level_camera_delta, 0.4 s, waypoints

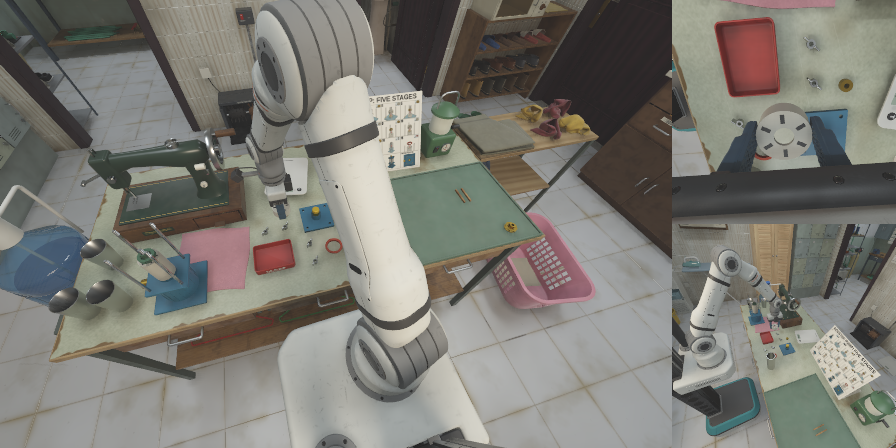R -165 612 502, -1 100 0, -26 0 97, 52. Base. Camera 801, 0 81 59, 100 0 0

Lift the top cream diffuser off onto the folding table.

R619576565500500499490 B500500500
